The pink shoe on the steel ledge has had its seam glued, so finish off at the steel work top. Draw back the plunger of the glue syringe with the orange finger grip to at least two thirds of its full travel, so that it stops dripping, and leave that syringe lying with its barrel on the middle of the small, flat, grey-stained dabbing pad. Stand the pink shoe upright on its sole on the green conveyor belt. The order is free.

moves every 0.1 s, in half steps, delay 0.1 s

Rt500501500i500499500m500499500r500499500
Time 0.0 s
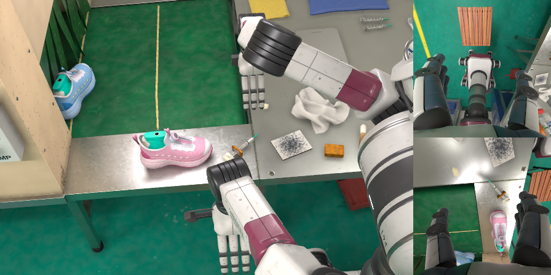C553 R519777509500600500504500400126t500425645i523574647m500574647r477574647e524677441 L499754374499600501496499600126t500576645i523426647m500426647r477426647e531676303

R498502499500498500500t500509500i500491500m500491500r500491500
R499508497500496500500t500512500i500488500m500488500r500488500
R499512494500494500500t500511499i500489499m500489499r500489499
R497514493500492500500t500508499i500490499m500490499r500490499
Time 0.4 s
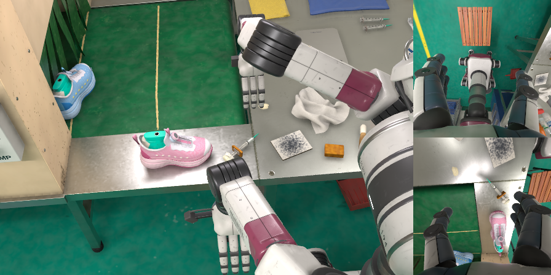C553 R519778509500600500506500400112t500434646i523563647m500563647r477563647e524677441 L499754374499600501496499600126t500576645i523426647m500426647r477426647e531676303

R497516493500490500500t500507500i500489500m500489500r500489500
R498520492500488500500t500506500i500488500m500488500r500488500
R496522491500486500500t500507500i500488500m500488500r500488500
R496524491500486500500t500507500i500488500m500488500r500488500
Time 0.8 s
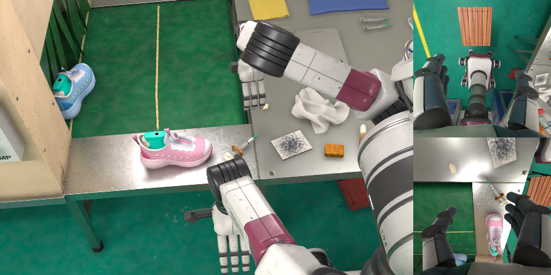C553 R518782507500600500514500401091t500442645i523550647m500550647r477550647e523678441 L499754374499600501496499600126t500576645i523426647m500426647r477426647e531676303

R498526489500486500500t500508499i500488500m500488500r500488500
R496526488500486500500t500509499i500488500m500488500r500488500
R496526488500484500500t500510500i500488500m500488500r500488500
R496526488500482500500t500511500i500495500m500495500r500495500
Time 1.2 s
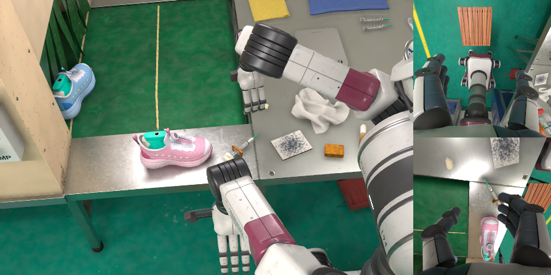C553 R517787505500600500525500403068t500450645i523536647m500536647r477536647e522680442 L499754374499600501496499600126t500576645i523426647m500426647r477426647e531676303

R496528488500482500500t500511500i500495500m500495500r500495500
R494530487500484500500t500511500
R496530488500484500500t500511500
R496530488500482500500t500509499i500494499m500494499r500494499
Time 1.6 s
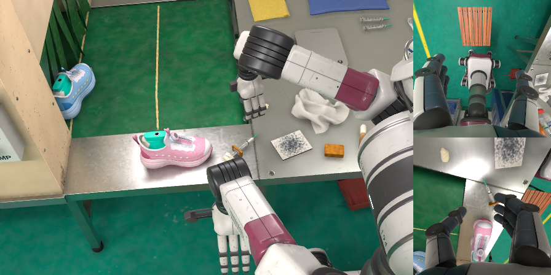C553 R516794502501600500537500407050t500462645i523530647m500530647r477530647e521682443 L499754374499600501496499600126t500576645i523426647m500426647r477426647e531676303

R496530488499482502500t500503500i500499500m500499500r500499500
R496528488499482502500t500507499i500497500m500497500r500497500
R497528486500484500500t500502500i500502500m500502500r500502500
R496526488502484501500
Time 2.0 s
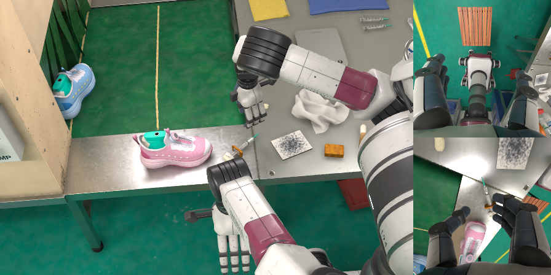C553 R515800499500600499549499413040t500469645i523527646m500527646r477527646e520684444 L499754374499600501496499600126t500576645i523426647m500426647r477426647e531676303

R496526488500484500500i500502500m500502500r500502500
R496524491500484500500
R496524491500486500500
R496522491500488500500
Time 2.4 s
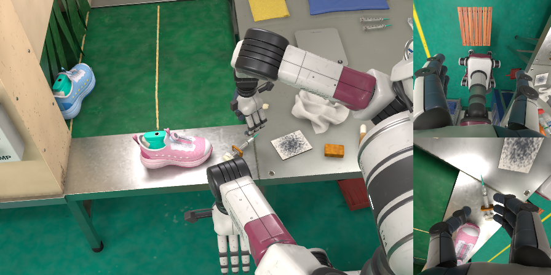C553 R514806497500600500559500419041t500470645i523529646m500529646r477529646e519686445 L499754374499600501496499600126t500576645i523426647m500426647r477426647e531676303

R498520492500488500500e500504512
R500518493500490500500
R497514493500492500500
R499512494500492500500
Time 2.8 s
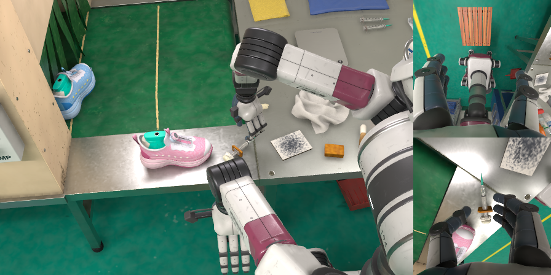C553 R514810495500600500565500424041t500470645i523529646m500529646r477529646e519687447 L499754374499600501496499600126t500576645i523426647m500426647r477426647e531676303

R498508496
hold
R500500500
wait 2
R500504500t500504500i500496500m500496500r500496500
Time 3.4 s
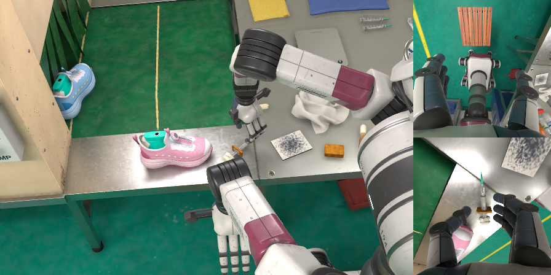C553 R514811495500600500567500426041t500470645i523529646m500529646r477529646e519688448 L499754374499600501496499600126t500576645i523426647m500426647r477426647e531676303

R501508498
R499514497t500504500i500496500m500496500r500496500
R498518499t500508498i500496499m500496499r500496499
R498522499t500500501i500500501m500500501r500500501
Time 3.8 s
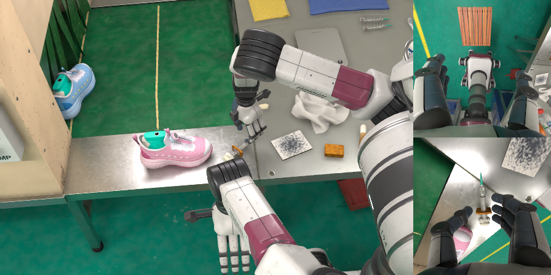C553 R514813494500600500567500426035t500473644i523525646m500525646r477525646e518689448 L499754374499600501496499600126t500576645i523426647m500426647r477426647e531676303

R500524500t500509498i500495499m500495499r500495499
R499524497t500499500i500501500m500501500r500501500
R499524497t500498501i500500501m500500501r500500501
R499526497i500501501m500501501r500501501
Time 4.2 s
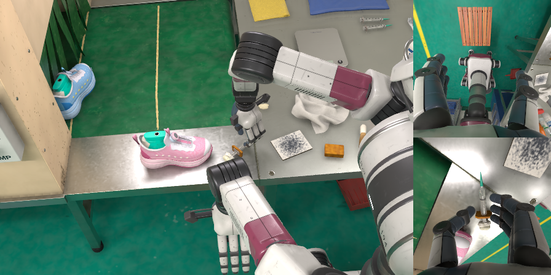C553 R513817494500600500567500426027t500478644i523523646m500523646r477523646e517693450 L499754374499600501496499600126t500576645i523426647m500426647r477426647e531676303

R498526499
R498524499
R501522498
R501518498
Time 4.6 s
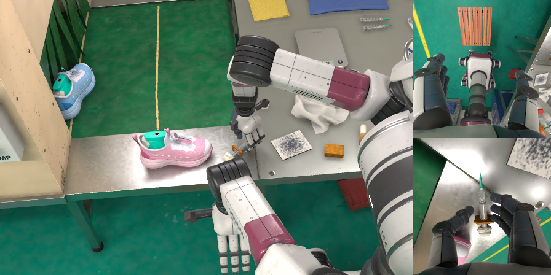C553 R513823494500600500567500426031t500475645i523524647m500524647r477524647e516697452 L499754374499600501496499600126t500576645i523426647m500426647r477426647e531676303

R500516500
R500510500
hold
R498500499
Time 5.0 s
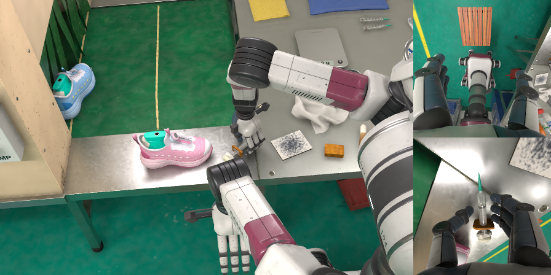C553 R513827493500600500567500426031t500475645i523524647m500524647r477524647e516699453 L499754374499600501496499600126t500576645i523426647m500426647r477426647e531676303

hold
Rt500501500i500498500m500498500r500498500
Rt500506500i500494500m500494500r500494500
hold
Rt500506500i500494500m500494500r500494500
Rt500506500i500494500m500494500r500494500
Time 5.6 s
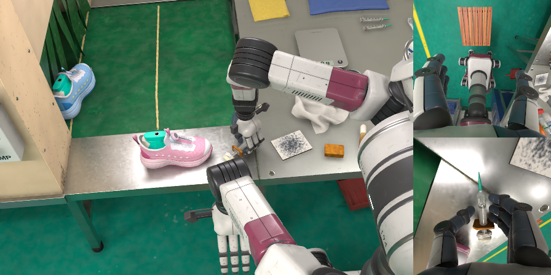C553 R513827493500600500567500426024t500478645i523519647m500519647r477519647e516699453 L499754374499600501496499600126t500576645i523426647m500426647r477426647e531676303

Rt500505500i500494500m500494500r500494500
Rt500505500i500494500m500494500r500494500
Rt500501500i500494500m500494500r500494500
Rt500507497i500496498m500496498r500496498
